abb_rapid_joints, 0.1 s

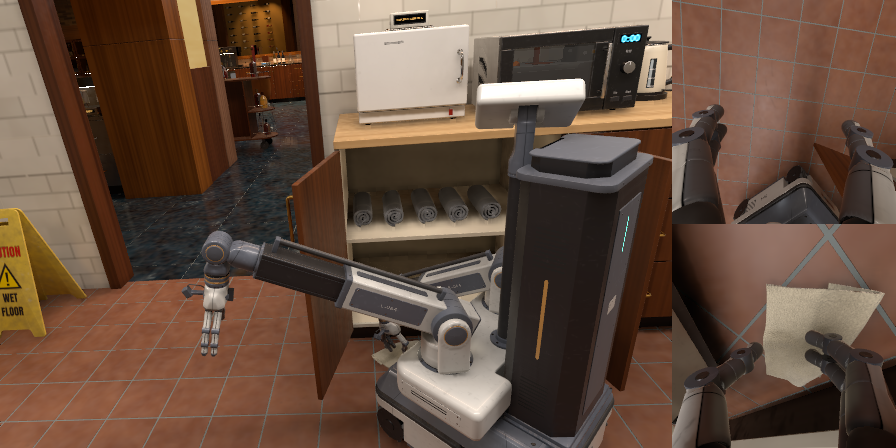R joints -20 64 76 -7 -79 20, 424 -65 73, -20 -19 -96, 98 2 -20, 46, tips 0 -32 145, 12 31 147, -12 31 147. L joints 50 115 194 0 -103 90, 439 635 541, 13 15 -98, 76 -65 0, 126, tips 0 74 145, 12 -73 147, -12 -73 146. Torso joints 13. Camera -492 993 1201, 70 -60 -38, -68 -73 -8
T_ROB_R: MoveAbsJ [-19.7,64.4,76.1,-6.6,-79.0,19.8], vmax, fine, tool0;
T_ROB_R: g_MoveTo 46.0;
T_ROB_R: Set_thumb [0.0,-31.9,145.3];
T_ROB_R: Set_index [11.5,31.1,146.6];
T_ROB_R: Set_middle [-11.5,31.3,146.6];
T_ROB_L: MoveAbsJ [50.2,114.9,193.9,0.2,-103.3,89.7], vmax, fine, tool0;
T_ROB_L: g_MoveTo 126.1;
T_ROB_L: Set_thumb [0.0,74.5,145.3];
T_ROB_L: Set_index [11.5,-73.3,146.6];
T_ROB_L: Set_middle [-11.5,-73.2,146.3];
Set_torso [13.0];

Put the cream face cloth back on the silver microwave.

T_ROB_R: MoveAbsJ [-20.4,64.0,68.2,-6.3,-78.3,29.8], vmax, fine, tool0;
T_ROB_R: g_MoveTo 45.9;
T_ROB_R: Set_thumb [0.0,-31.8,145.3];
T_ROB_R: Set_index [11.5,30.7,146.6];
T_ROB_R: Set_middle [-11.5,31.1,146.7];
